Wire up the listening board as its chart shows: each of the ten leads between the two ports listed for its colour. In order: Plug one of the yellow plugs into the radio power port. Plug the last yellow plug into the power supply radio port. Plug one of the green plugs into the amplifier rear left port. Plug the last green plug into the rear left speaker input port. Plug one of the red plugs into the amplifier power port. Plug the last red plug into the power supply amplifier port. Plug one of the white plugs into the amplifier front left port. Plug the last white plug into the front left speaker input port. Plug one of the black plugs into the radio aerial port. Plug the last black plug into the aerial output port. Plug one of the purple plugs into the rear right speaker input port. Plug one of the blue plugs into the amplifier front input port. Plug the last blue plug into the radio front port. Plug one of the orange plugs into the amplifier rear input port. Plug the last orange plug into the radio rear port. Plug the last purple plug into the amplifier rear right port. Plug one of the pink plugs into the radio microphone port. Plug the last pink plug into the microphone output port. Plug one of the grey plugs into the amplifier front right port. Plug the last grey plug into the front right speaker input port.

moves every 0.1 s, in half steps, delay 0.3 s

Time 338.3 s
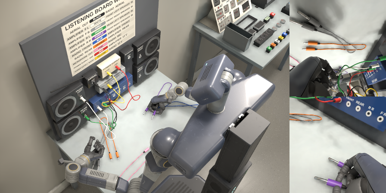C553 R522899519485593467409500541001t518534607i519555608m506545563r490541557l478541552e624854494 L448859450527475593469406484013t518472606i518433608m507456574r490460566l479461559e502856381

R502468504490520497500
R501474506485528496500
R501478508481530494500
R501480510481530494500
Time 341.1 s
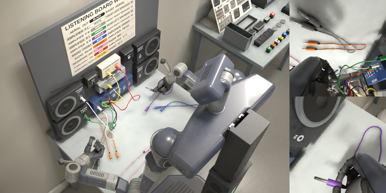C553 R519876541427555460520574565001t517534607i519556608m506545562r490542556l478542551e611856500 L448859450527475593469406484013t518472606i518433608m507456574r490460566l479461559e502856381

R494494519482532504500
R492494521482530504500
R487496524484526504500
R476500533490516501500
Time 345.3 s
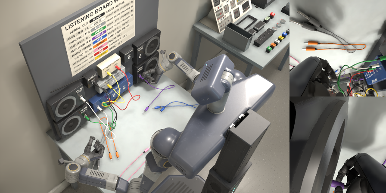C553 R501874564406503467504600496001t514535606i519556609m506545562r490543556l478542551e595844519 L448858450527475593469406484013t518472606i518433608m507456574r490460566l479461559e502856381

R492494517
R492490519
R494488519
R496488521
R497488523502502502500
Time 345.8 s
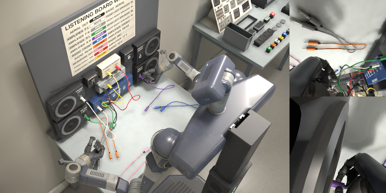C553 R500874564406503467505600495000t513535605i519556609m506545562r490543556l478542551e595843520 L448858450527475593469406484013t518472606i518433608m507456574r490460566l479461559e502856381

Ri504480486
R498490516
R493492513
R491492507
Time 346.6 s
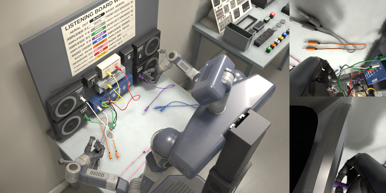C553 R500874565405503468505600495001t513536605i518557610m506545562r490543556l478542551e594843520 L448858450527475593469406484013t518472606i518433608m507456574r490460566l479461559e502856381

hold
hold
R493494511
hold
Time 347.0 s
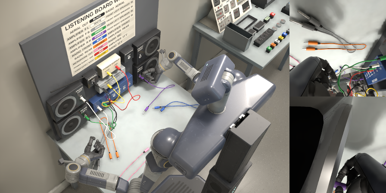C553 R500874565406503467505600495001t513536605i518557610m506545562r490543556l478542551e594843520 L448858450527475593469406484013t518472606i518433608m507456574r490460566l479461559e502856381

hold
R497496506
R500496502e508498503
R504498498
R507498495
R507498495
hold
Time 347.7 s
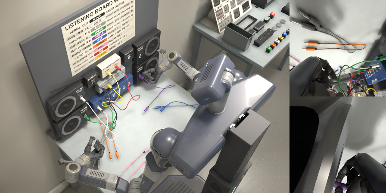C553 R500874565406502467504600495001t513535606i518557610m506545562r490543556l478542551e595843520 L448859450527475593469406484013t518472606i518433608m507456574r490460566l479461559e502856381

hold
Rt504516491i504483487m500499501l500500501 L500460500496494498500
Rt503507496i502493493m500499505r500498503l500500503 L497422504493488495500
Rt502497500i499505497m500499508r500499505l501498506 L495402507491486493500e479490490
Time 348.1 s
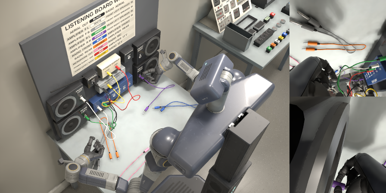C553 R500874565405502467504600496001t515535606i518556610m506545562r490543556l478542551e596844519 L448859450527475593468406484013t518472606i518433608m507456574r490460566l479461559e502856381

Rt502493501i499510498m500501508r500498506l501497507 L495398507491484491500e468484488
R516492502t501492502i498510499m500500506l500499503 L493396505489484491500e460480489
R527484503t500495501m500500502r500500502l500500502 L493398507491484493500e453476492
R541476505502498500500t500498499i500501500m500500501r500500502l500500502 L493404507491484493500
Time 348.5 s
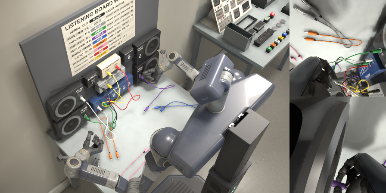C553 R501874564406502467504600496001t516535606i519558608m506544567r490542559l478541554e596844519 L447845452519479596467407486013t518472606i518433608m507456574r490460566l479461559e500855381

R551470504508496497500t500500499m500499502r500500502 L495414507493486493500
R554470500518492496500r500500502 L498448504
R556474493527486493500r500500502 L500482500500498498500
R555478485531482492500
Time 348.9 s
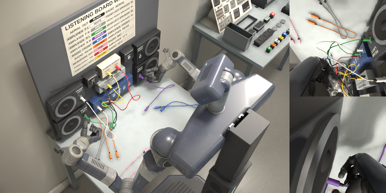C553 R506871565406503467504600496013t517527607i517567607m506544572r490541563l478540558e600845519 L444824453506486599463408489013t518472606i518433608m507456574r490460566l479461559e490850378

R552482480533482492500
R551488474533484492500 L502500498
R551488470531484492500
R548492464531482492500e530514468
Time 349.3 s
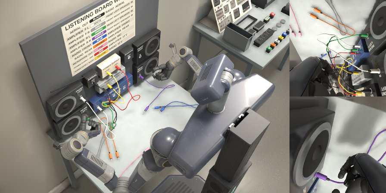C553 R518865564409514460508599515012t517528606i518566607m506543574r490541566l478539560e607846517 L444817454502488599461408490013t518472606i518433608m507456574r490460566l479461559e486847378

R546494462533482492500
R544496461531484492500
R541498459531484492500
R539500455533482492500
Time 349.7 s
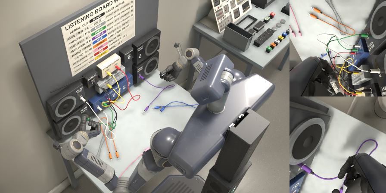C553 R529864558416530455511591540012t517528606i518566607m506543574r490541566l478539560e614850510 L444817454502488599461409490013t518472606i518433608m507456574r490460566l479461559e486847378

R536502451533482492500
R530504448531484492500
R522504447531484492500
R507506445531482490500
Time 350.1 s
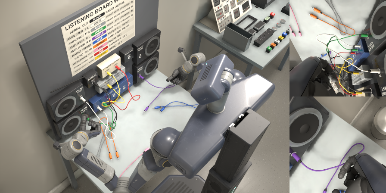C553 R540864548425548455509575566012t517528606i518566607m506543574r490541566l478539560e617857494 L444817454502488599461409490013t518472606i518433608m507456574r490460566l479461559e486847378

R493508444531482490500
R478512450533484492500
R467514458533484492500
R463520462533484492500e419488393
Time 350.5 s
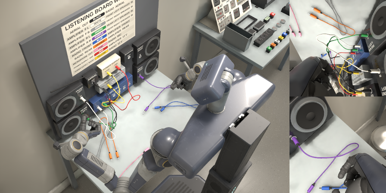C553 R544866538433561459505559581012t517528606i518566607m506543574r490541566l478539560e613860480 L444817454502488599461409490013t518472606i518433608m507456574r490460566l479461559e486847378

R466530468533484492500e422474385
R477542479533484492500 L502498500
R489554489531484492500
R496562498527486493500
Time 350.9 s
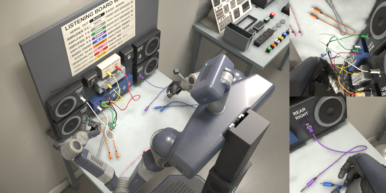C553 R537870528441574468497537593012t517528606i518566607m506543574r490541566l478539560e597861458 L443817454502488599461409490013t518472606i518433608m507456574r490460566l479461559e486847378

R500560502523490493500
R502538500514494496500
hold
hold
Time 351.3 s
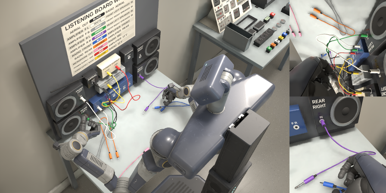C553 R534881526449584480487515598012t517528606i518566607m506543574r490541566l478539560e590854439 L443817454502488599461409489013t518472606i518433608m507456574r490460566l479461559e486847378

hold
hold
hold
R502498502
L504498502
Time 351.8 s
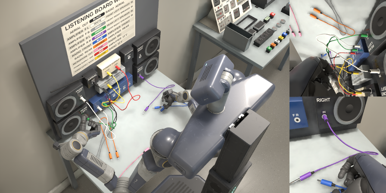C553 R534886526451586484484510598012t517528606i518566607m506543574r490541566l478539560e590853436 L443817454502488599461409489013t518472606i518433608m507456574r490460566l479461559e486847378

hold
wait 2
R485520506501500494500
R469538512503498490500
R469544512505498489500e499510524
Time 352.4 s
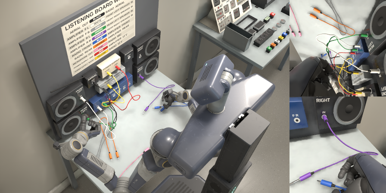C553 R534886526451586484484510598012t517528606i518566607m506543574r490541566l478539560e590853437 L443817454502488599461409489013t518472606i518433608m507456574r490460566l479461559e486847378

R479540509503500490500
R488532503501500494500
R496524500
R500520498
